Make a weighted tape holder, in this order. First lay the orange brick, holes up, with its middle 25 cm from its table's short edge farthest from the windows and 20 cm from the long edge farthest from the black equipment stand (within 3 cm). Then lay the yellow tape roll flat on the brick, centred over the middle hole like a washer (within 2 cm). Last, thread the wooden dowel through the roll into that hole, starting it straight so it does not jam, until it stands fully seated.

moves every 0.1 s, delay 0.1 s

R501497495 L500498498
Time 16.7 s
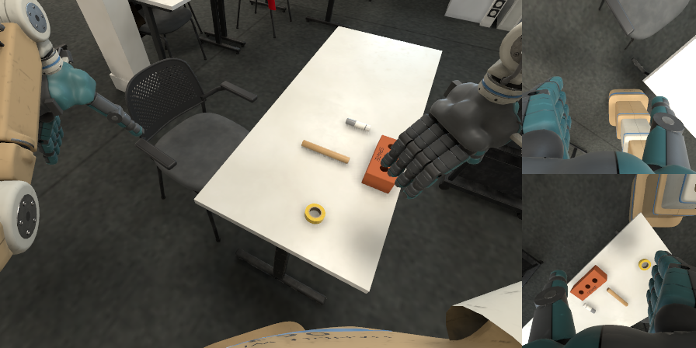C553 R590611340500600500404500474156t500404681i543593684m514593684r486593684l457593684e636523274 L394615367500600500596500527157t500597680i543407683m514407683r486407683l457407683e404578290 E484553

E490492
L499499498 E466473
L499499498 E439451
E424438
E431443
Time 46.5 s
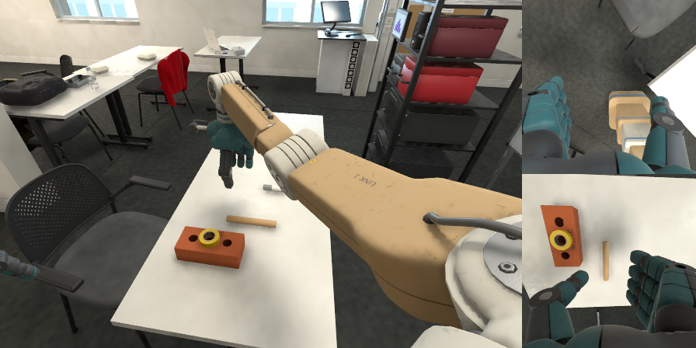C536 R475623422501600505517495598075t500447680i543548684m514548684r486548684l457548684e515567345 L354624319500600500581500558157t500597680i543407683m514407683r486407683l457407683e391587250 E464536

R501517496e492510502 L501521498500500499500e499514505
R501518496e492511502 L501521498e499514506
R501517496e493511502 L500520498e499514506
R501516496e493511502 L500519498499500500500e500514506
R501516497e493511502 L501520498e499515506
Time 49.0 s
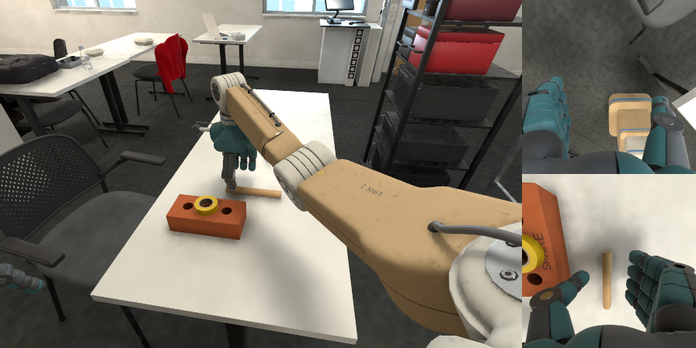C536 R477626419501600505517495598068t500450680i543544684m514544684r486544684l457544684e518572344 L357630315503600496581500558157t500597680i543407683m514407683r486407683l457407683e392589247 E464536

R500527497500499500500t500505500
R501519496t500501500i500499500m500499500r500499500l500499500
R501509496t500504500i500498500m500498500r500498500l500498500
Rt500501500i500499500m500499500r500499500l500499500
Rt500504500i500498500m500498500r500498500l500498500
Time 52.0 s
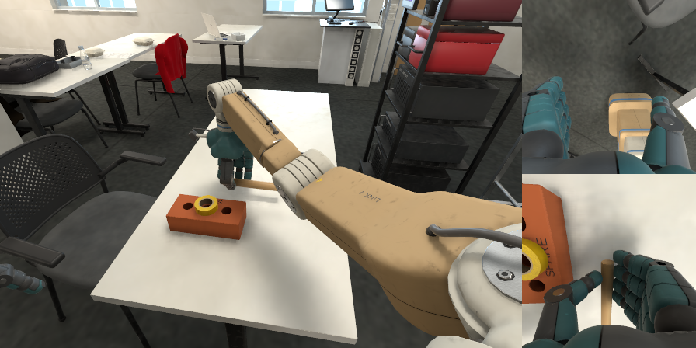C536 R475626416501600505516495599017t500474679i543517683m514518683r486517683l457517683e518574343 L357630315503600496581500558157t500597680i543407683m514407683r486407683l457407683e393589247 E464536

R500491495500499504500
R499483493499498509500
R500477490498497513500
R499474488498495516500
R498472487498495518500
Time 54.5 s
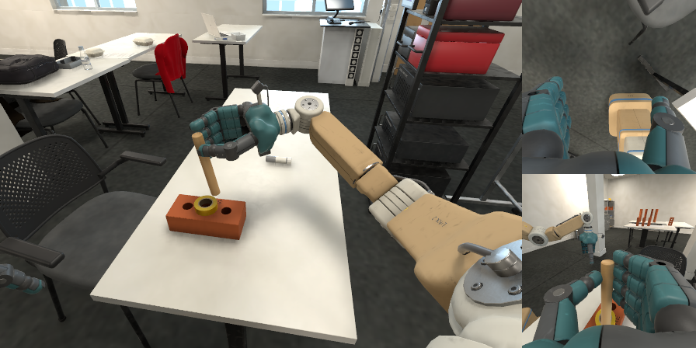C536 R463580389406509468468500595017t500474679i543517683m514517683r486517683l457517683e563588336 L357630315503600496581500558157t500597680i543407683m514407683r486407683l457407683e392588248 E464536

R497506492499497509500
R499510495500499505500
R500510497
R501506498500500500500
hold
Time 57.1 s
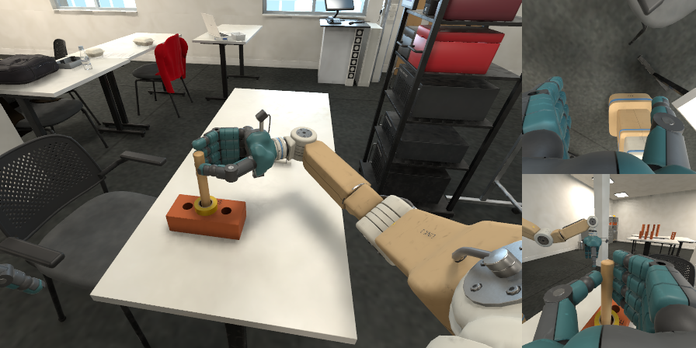C536 R462592387406500465465499594017t500474679i543517683m514517683r486517683l457517683e558594333 L357630315503600496581500558157t500597680i543407683m514407683r486407683l457407683e392588248 E464536

hold
R500505498
R500511498
R501514498
R501513498
R500513498
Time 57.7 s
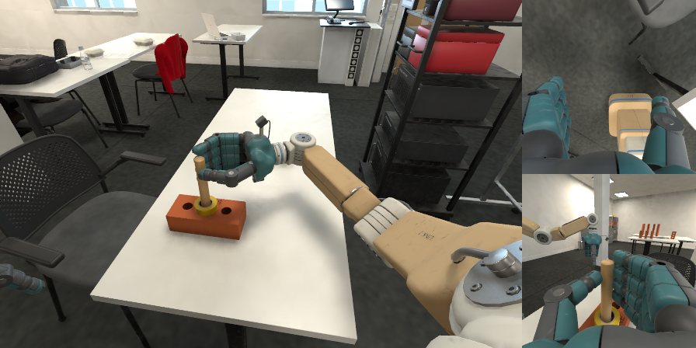C536 R463597387406500465465499594017t500474679i543517683m514517683r486517683l457517683e556595332 L357630315503600496581500558157t500597680i543407683m514407683r486407683l457407683e392588248 E464536

R499513498
R499512498
R500510498
R500508498501500499500
R500505498
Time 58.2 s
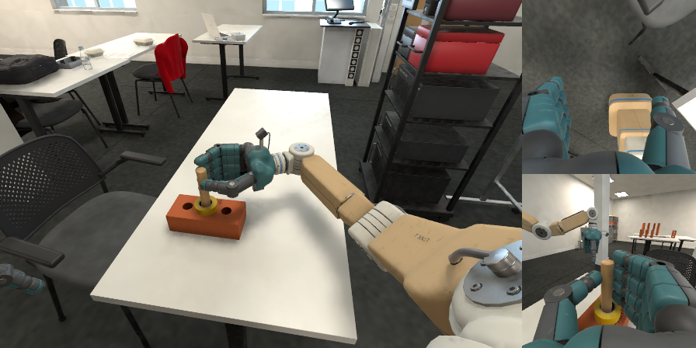C536 R462605387406500465465498594017t500474679i543517683m514517683r486517683l457517683e554596332 L357630315503600496581500558157t500597680i543407683m514407683r486407683l457407683e392588248 E464536

hold
hold
R500498498500500500500t500517494i500491497m500490496r500490496l500490496
Rt500506498i500497499m500497499r500497499l500497499
Rt500499500i500501500m500501500r500501500l500501500
Rt500499500i500502500m500502500r500502500l500502500
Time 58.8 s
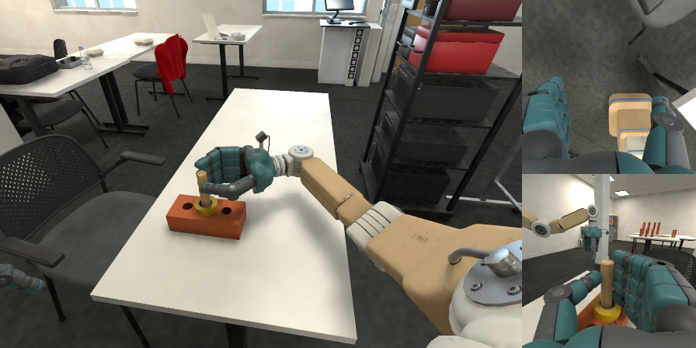C536 R462606387406500465465498594020t500472679i543519683m514519683r486519683l457519683e553596332 L357630315503600496581500558157t500597680i543407683m514407683r486407683l457407683e392588248 E464536

Rt500499500i500502500m500502500r500502500l500502500
Rt500498500i500502500m500502500r500502500l500502500
Rt500494500i500507500m500507500r500507500l500507500
Rt500486501i500514500m500517500r500514500l500514500
Rt500482501i500518500m500519500r500518500l500518500
Rt500480501i500520500m500520500r500520500l500520500
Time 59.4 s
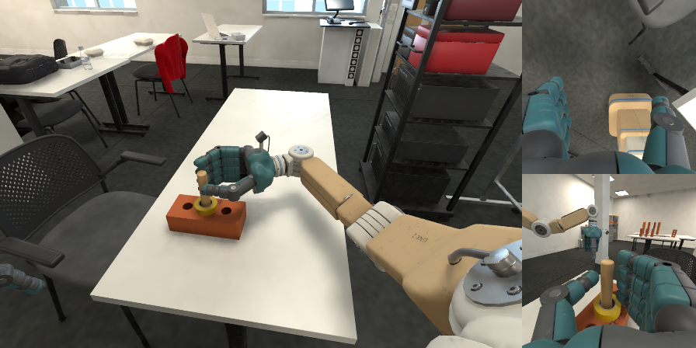C536 R462606387406500465465498594044t500462680i543533684m514533684r486533684l457533684e553596332 L357630315503600496581500558157t500597680i543407683m514407683r486407683l457407683e392588248 E464536

Rt500482501i500517500m500517500r500517500l500517500
Rt500489500
Rt500495500i500505500m500505500r500505500l500505500
Rt500499500
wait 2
R509495502
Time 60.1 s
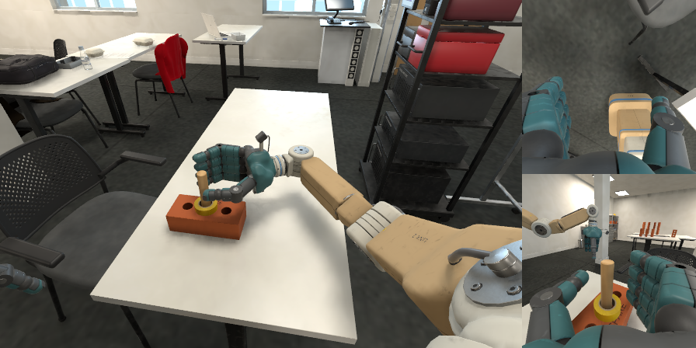C536 R462606387406500465465498594075t500447681i543548684m514548684r486548684l457548684e553597332 L357630315503600496581500558157t500597680i543407683m514407683r486407683l457407683e392588248 E464536

R519491506
R528487509
R531484510
R528478509
R523471507
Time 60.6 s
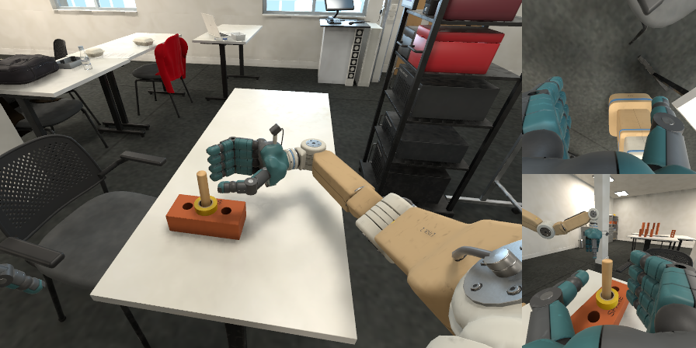C536 R474601392406500465465498594075t500447681i543548684m514548684r486548684l457548684e560591335 L357630315503600496581500558157t500597680i543407683m514407683r486407683l457407683e392588247 E464536

R517467505
R513467504
R510470502
R508476501
R505486499
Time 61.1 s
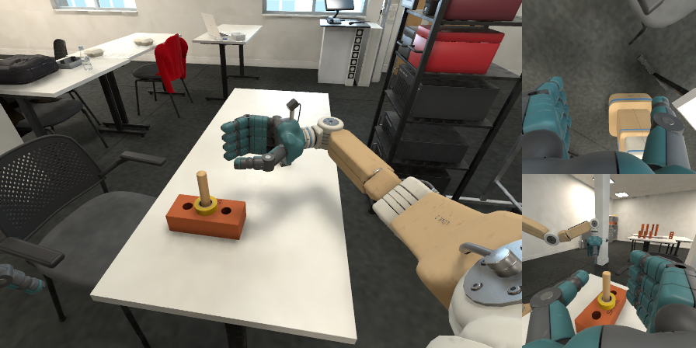C536 R482586395406501465465498594075t500447681i543548684m514548684r486548684l457548684e566584337 L357630315503600496581500558157t500597680i543407683m514407683r486407683l457407683e392588248 E464536

R502494498
hold
hold
hold
hold
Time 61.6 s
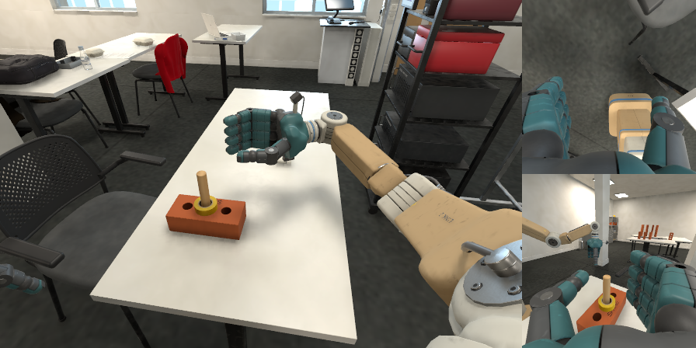C536 R483584395406500465465498594075t500447681i543548684m514548684r486548684l457548684e567584337 L357630315503600496581500558157t500597680i543407683m514407683r486407683l457407683e392588247 E464536

hold
hold
hold
hold
hold
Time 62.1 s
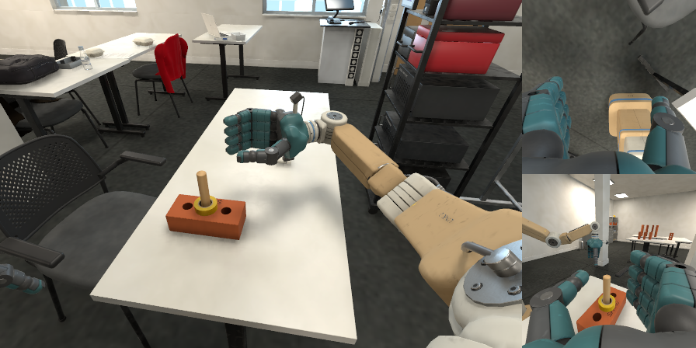C536 R483584395406500465465498594075t500447681i543548684m514548684r486548684l457548684e567584337 L357630315503600496581500558157t500597680i543407683m514407683r486407683l457407683e392588247 E464536

done
